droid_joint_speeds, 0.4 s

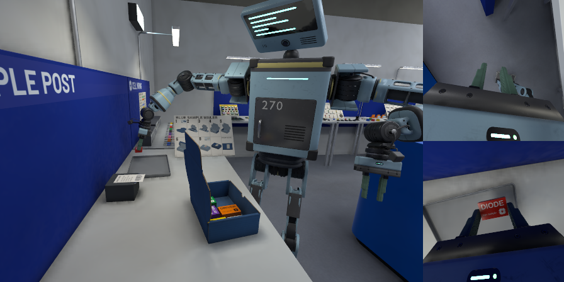R joints 60 101 -102 72 111 -33 15, 168 -799 101, 16 -20 -97, -78 -63 0, 59. L joints 81 75 -103 133 52 -65 67, 327 323 139, 27 -1 -96, -1 -100 0, 30. Torso joints 519. Base. Camera 1091 87 460, -89 -39 -25, -41 91 3

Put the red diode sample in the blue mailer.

[-0.12, 0.21, 0.34, 1.10, -1.29, -0.13, 1.55, 0.50, 0.02, 0.02, 0.01, 0.03, 0.00, -0.01, 0.00, 0.73, -0.005, 0.000, 0.000, 0.000]
